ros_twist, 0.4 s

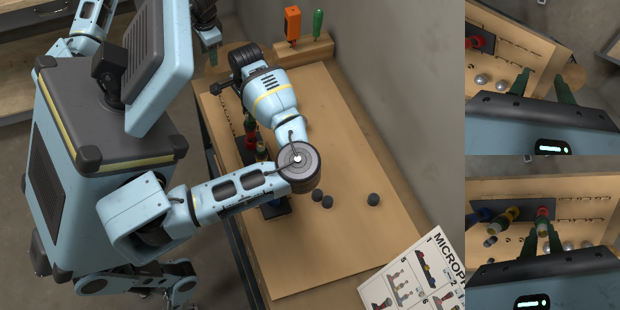R 426 -27 174, 0 -1 -100, 1 100 -1, 21. L 421 198 209, 0 0 -100, 1 100 0, 50. Base. Camera 23 -818 1291, 22 52 -83, 88 -48 -6

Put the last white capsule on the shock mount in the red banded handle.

right_twist: {linear: {x: 0.000, y: 0.001, z: -0.027}, angular: {x: 0.00, y: 0.00, z: 0.00}}
right_gripper: {position: 0.001}
left_twist: {linear: {x: 0.000, y: 0.000, z: 0.000}, angular: {x: 0.00, y: 0.00, z: 0.00}}
left_gripper: {position: 0.050}
cmd_vel: {linear: {x: 0.000, y: 0.000}, angular: {z: 0.000}}
